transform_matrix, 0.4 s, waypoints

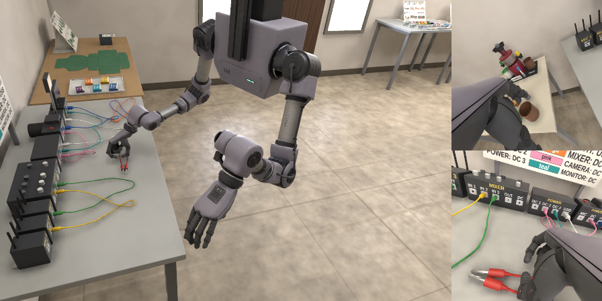R 411 -391 26, 17 30 -94, 77 -63 -6, 6, tips 16 31 109, 22 61 110, 5 43 74, -11 40 66, -27 38 59. L 522 322 262, 0 0 -100, -100 0 0, 96, tips 15 12 123, 26 -106 124, 5 -106 125, -16 -106 122, -40 -102 103. Base. Camera 907 729 897, -60 -56 -57, -71 70 6
right matrix: 0.610 0.773 0.173 0.411 0.715 -0.631 0.301 -0.391 0.342 -0.060 -0.938 0.026; gripper: 0.006; thumb: 0.016 0.031 0.109; index: 0.022 0.061 0.110; middle: 0.005 0.043 0.074; ring: -0.011 0.040 0.066; little: -0.027 0.038 0.059
left matrix: 0.000 -1.000 0.000 0.522 -1.000 0.000 0.000 0.322 0.000 0.000 -1.000 0.262; gripper: 0.096; thumb: 0.015 0.012 0.123; index: 0.026 -0.106 0.124; middle: 0.005 -0.106 0.125; ring: -0.016 -0.106 0.122; little: -0.040 -0.102 0.103
base: 0.000 0.000 0.000

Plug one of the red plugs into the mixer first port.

right matrix: 0.611 0.773 0.173 0.408 0.714 -0.632 0.301 -0.391 0.342 -0.060 -0.938 -0.003; middle: 0.005 0.043 0.073
left matrix: 0.001 -1.000 0.000 0.522 -1.000 -0.001 0.000 0.322 0.000 0.000 -1.000 0.262; index: 0.026 -0.105 0.124
